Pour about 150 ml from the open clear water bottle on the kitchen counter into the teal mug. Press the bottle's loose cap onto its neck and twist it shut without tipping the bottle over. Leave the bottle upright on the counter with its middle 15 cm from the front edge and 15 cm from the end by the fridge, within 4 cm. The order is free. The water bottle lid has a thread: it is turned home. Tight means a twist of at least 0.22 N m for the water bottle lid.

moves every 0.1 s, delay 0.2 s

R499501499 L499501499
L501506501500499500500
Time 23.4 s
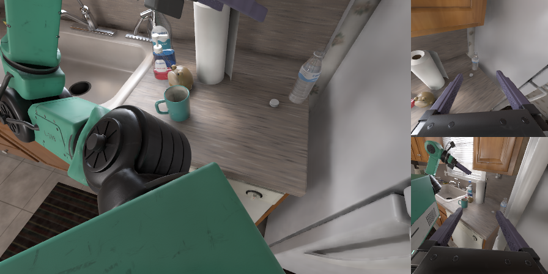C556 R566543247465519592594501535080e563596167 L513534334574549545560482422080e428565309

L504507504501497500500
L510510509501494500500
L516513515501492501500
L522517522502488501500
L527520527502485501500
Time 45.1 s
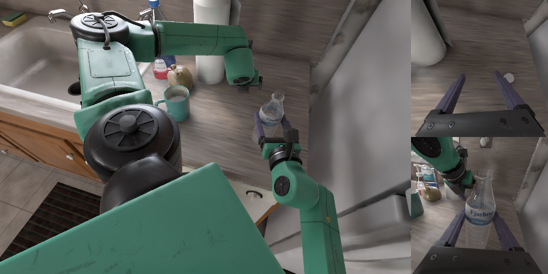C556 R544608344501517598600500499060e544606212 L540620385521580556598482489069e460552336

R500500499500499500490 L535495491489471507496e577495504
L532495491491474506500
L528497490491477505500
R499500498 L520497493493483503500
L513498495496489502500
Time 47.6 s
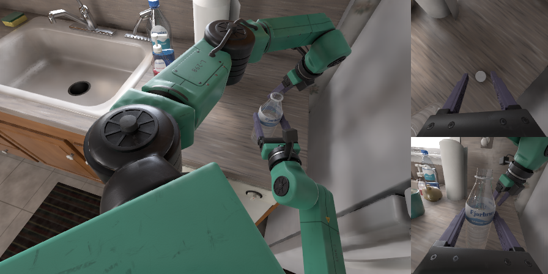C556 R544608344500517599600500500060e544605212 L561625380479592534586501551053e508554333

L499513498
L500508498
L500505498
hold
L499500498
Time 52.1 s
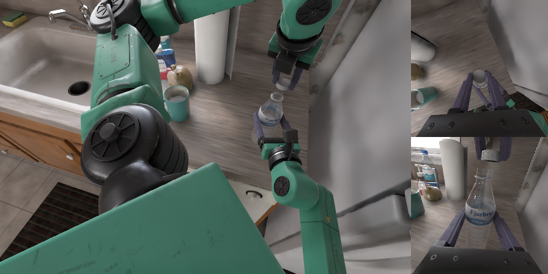C556 R544608344500517599600500500060e545605212 L547581345523592533583500444030e465546337

L496503494
L495503493
L495503493
L496503494
L497504495
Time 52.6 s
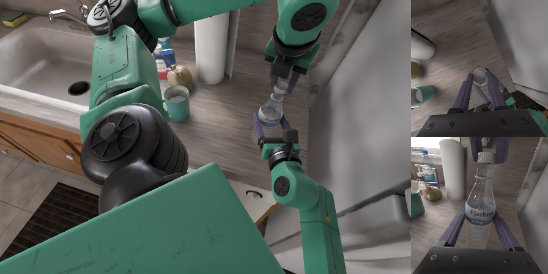C556 R544608344500517599600500500060e545605212 L545582342523592533583500444030e463546337

L498505496
L499506498
L499506498
L499507498
L499508499
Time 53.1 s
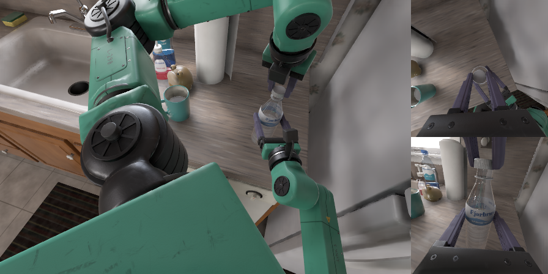C556 R544608344500517599600500500060e545605213 L544584341523591533583500444030e462547337

hold
hold
hold
L500504499
L500500499
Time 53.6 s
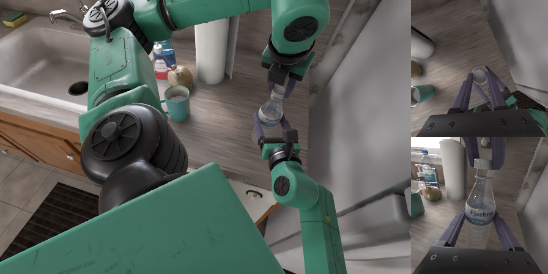C556 R544608345500517599600499500060e546605213 L544584342524591534583499444030e462547337

L501496501
L502491502
L503491503
L504493504
L502497503
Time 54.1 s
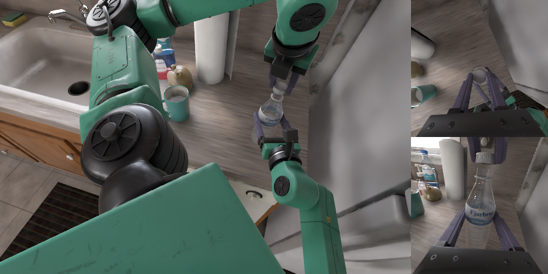C556 R544608344500517599600500500060e545605212 L545581343522592533583500444030e464546337

L501501500
L500502499
hold
hold
hold
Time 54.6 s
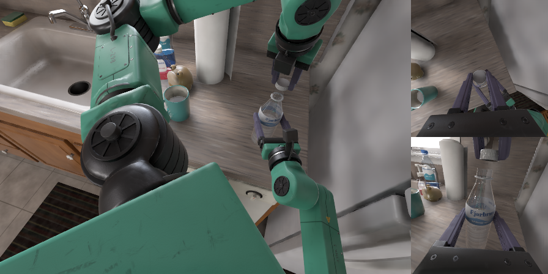C556 R544608344500517599600500500060e545605212 L546581344523592533583500444030e464546337

hold
L499501498
hold
L498501497
L497502495
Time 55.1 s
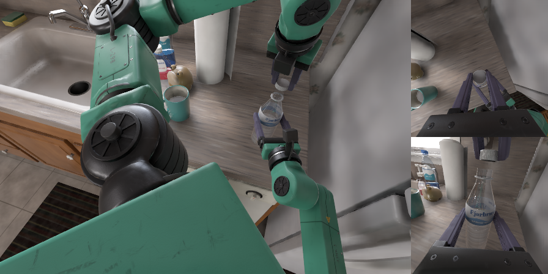C556 R544608344500517599600500500060e545605212 L546581344523592533583500444030e464546337

L497503494
L496503494
L496503494
L496504494
L498505496
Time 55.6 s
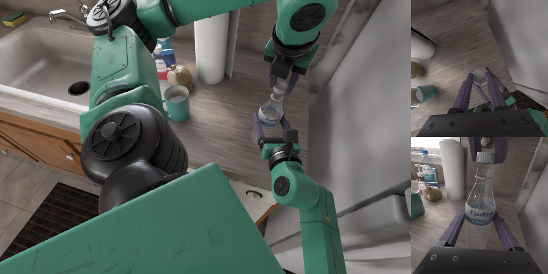C556 R544608344500517599600500500060e545605212 L544582342523592533583500444030e463546337

L499506497
L499506498
L499505498
L499507498
L499508499
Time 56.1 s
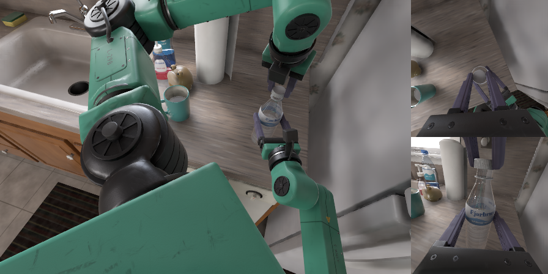C556 R544608344500517599600500500060e545605213 L544584341523591534583500444030e462547337

hold
hold
hold
L500504499
L500500499
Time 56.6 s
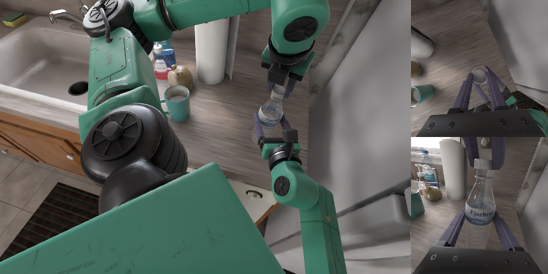C556 R544608345500517599600499500060e546605213 L544584342524591534583499444030e462547337

L501496501
L502491502
L503490503
L503493504
L502498503
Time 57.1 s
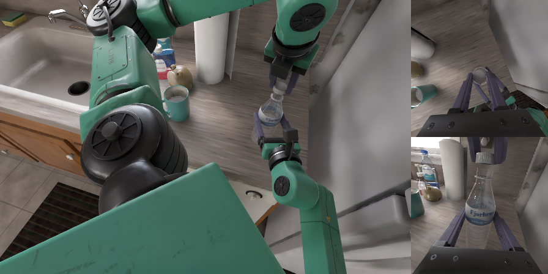C556 R544608344500517599600500500060e545605212 L545581343523592533583500444030e464546337

L501502500
hold
hold
hold
hold
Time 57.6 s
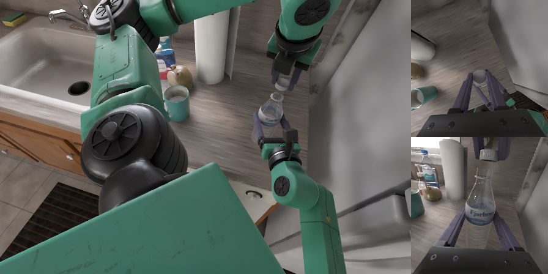C556 R544608344500517599600500500060e545605212 L546581344523592533583500444030e464546337

hold
L498501498
L497502496
L496503494
L496504494
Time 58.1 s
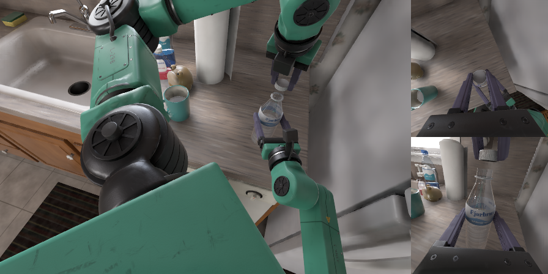C556 R544608344500517599600500500060e545605212 L545581344523592533583500444030e464546337

L496504494
L497504494
L498504496
L499505498
L499506498
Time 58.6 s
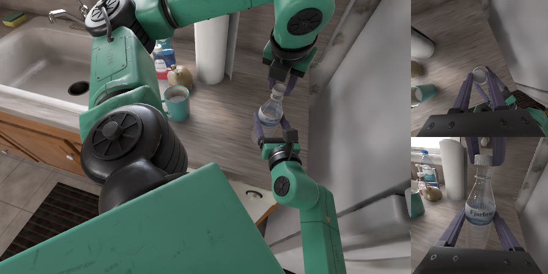C556 R544608344500517599600500500060e545605212 L544583342523592533583500444030e462547337

L499506498
L499507498
L499508499
hold
hold
